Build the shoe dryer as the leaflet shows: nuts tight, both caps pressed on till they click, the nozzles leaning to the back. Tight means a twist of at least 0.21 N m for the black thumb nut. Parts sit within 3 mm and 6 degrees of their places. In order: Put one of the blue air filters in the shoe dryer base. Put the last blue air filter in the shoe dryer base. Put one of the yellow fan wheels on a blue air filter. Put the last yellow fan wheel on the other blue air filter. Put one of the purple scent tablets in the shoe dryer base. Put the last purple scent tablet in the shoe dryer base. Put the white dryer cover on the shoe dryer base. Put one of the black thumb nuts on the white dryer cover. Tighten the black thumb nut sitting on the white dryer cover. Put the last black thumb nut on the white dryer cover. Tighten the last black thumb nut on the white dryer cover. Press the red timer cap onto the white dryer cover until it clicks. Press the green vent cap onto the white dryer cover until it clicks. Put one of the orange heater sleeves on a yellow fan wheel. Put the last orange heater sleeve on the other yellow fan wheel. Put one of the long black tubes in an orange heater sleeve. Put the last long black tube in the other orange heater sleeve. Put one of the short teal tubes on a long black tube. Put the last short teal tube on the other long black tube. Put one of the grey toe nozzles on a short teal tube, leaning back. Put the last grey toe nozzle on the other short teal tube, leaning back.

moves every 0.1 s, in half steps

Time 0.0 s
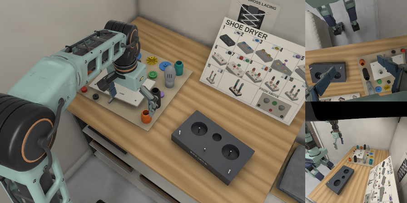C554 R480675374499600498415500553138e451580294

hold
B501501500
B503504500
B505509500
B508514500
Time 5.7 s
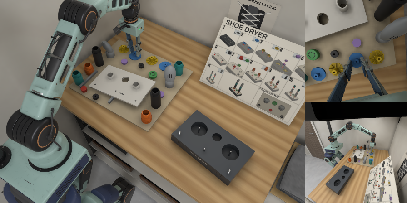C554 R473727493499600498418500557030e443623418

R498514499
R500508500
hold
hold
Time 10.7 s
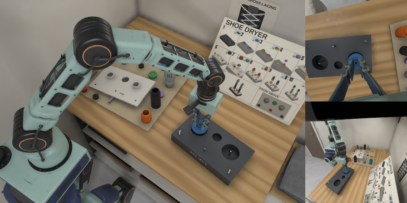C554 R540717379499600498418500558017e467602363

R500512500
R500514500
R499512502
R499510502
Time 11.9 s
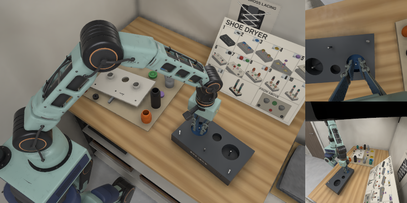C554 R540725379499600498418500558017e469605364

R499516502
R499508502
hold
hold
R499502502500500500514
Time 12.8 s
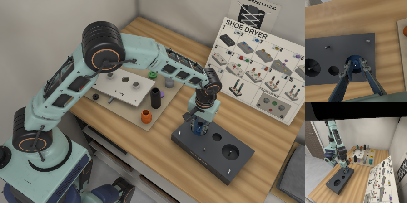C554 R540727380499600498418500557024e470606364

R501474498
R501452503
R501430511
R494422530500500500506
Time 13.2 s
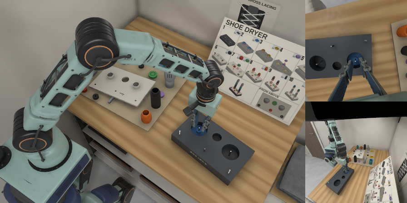C554 R540717380499600498418501558024e466602363

R487426557
R485436581
R483452592
R479464597500502500500
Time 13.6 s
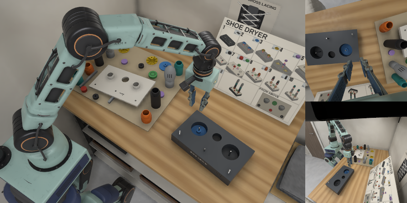C554 R537703396500600498418501558030e461598368

R472472598
R467478596
R462482597501502503500
R460486596
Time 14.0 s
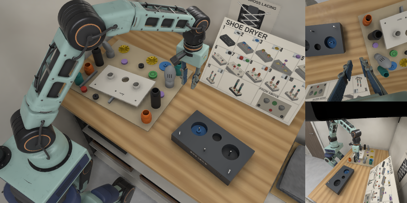C554 R530697418499600498419500559030e458599377

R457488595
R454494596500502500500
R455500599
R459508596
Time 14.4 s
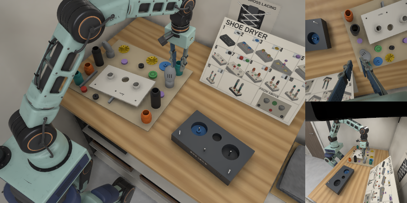C554 R520696440499600498420500560030e455602386

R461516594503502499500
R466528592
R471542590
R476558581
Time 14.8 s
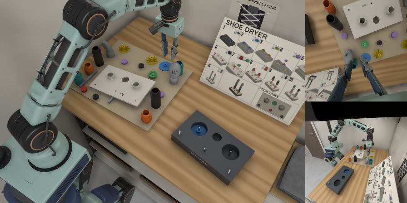C554 R513702460499600498420501561030e455610398

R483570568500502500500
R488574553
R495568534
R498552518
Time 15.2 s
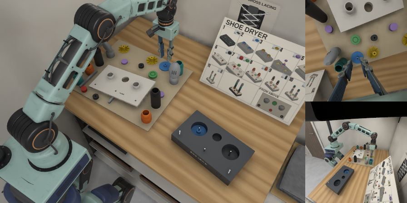C554 R510717472499600497421501561030e457622407

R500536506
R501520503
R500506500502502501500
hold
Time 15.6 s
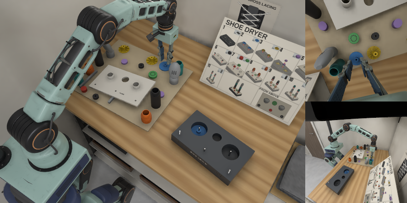C554 R510722473499600498421500562030e458624408

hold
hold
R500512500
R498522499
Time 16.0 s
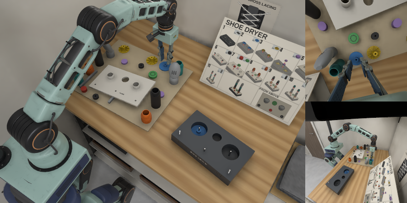C554 R510723473499600499422500562030e458624408

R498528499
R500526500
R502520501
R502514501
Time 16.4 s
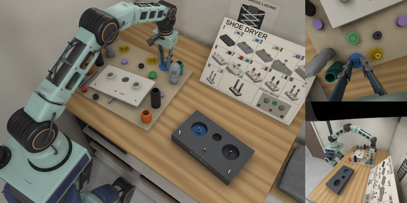C554 R510729473499600499422500562030e459626409

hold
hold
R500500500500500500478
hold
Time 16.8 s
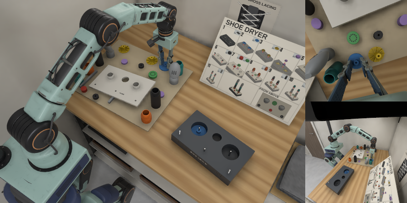C554 R510729473499600499422500562030e459627409

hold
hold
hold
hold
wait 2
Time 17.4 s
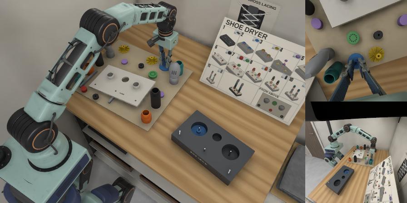C554 R510729473499600499422500562017e459627409

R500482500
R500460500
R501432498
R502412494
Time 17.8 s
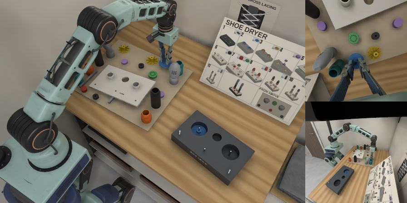C554 R510721473499600499422500562017e458623408

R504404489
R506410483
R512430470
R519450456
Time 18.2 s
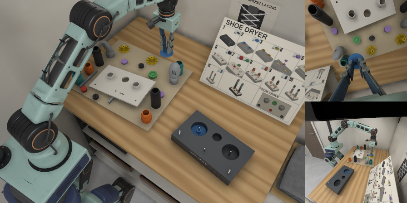C554 R511704470499600499422500562017e456615403

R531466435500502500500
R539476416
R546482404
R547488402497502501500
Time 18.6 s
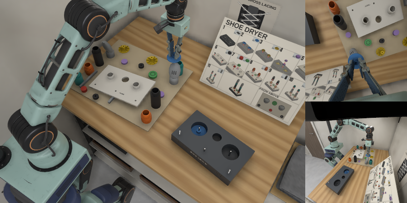C554 R518696454499600499422500563017e457607392

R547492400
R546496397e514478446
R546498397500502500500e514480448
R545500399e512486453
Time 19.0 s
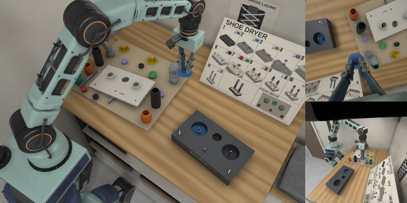C554 R530695429499600499423500564017e459602381

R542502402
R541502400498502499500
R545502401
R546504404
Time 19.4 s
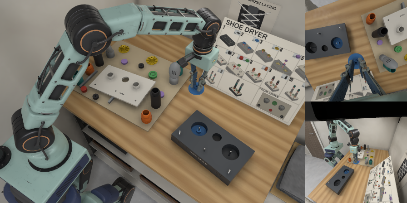C554 R539695407499600499424500565017e462600372

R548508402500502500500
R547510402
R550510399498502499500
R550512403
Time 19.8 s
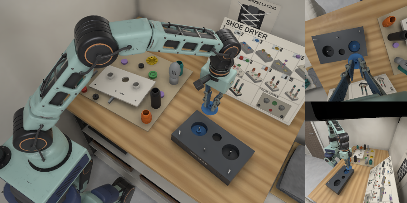C554 R549697385499600499424500566017e468603364

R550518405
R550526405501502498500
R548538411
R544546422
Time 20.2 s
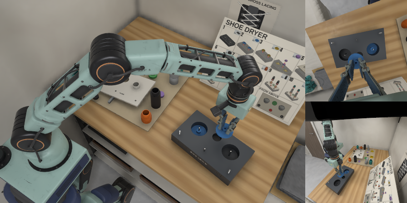C554 R560703364499600499425500566017e476610356

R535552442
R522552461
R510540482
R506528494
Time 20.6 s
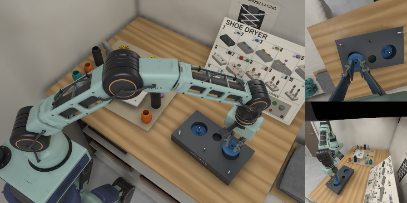C554 R565714355499600499425500566017e482616352

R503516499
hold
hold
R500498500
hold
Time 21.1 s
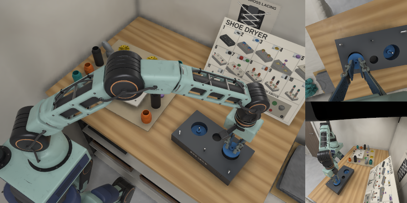C554 R565716354499600499425500566017e482617352

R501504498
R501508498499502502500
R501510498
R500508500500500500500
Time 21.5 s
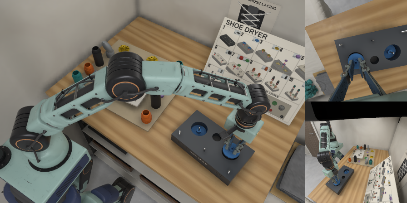C554 R566717354498600498426500567017e483618352

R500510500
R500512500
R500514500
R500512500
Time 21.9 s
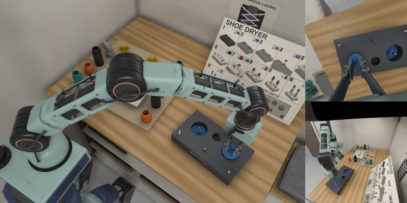C554 R566719354499600499426500567017e483619352

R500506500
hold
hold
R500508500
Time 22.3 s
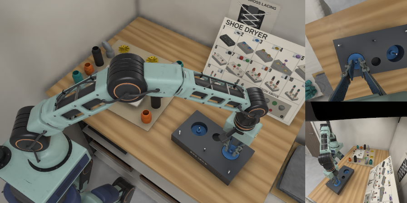C554 R566720354499600499426500567017e484619352

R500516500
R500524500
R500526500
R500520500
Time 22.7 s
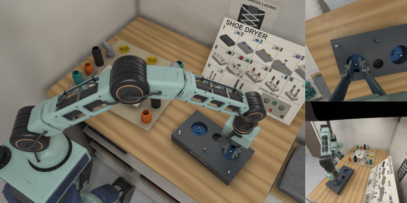C554 R566726354499600499426500567017e485621352

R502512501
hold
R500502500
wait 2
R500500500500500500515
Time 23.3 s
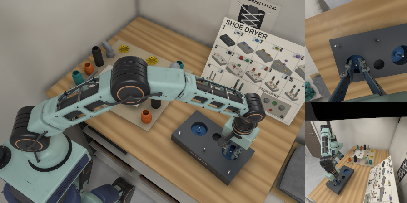C554 R566726354499600499426500567017e485622352

R500500500500500500508
hold
hold
R500492500
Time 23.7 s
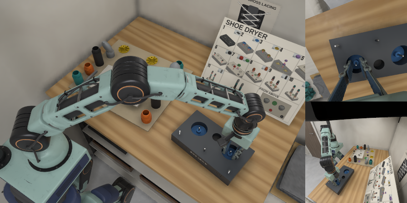C554 R566726354499600499426500567025e485622352

R500474500
R498456506
R493442514
R482438534500500500506
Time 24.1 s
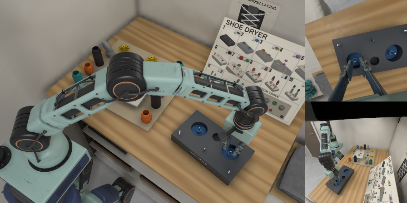C554 R565720355499600499425500567025e482618353

R467446560
R456458580
R449466588500498500500
R445474591
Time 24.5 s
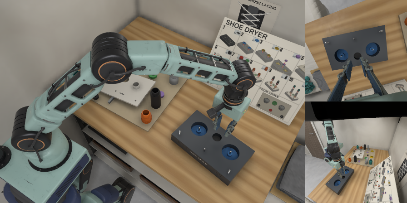C554 R556708371500600499425501566031e474608359

R445480593
R447482594
R447482594
R445486591
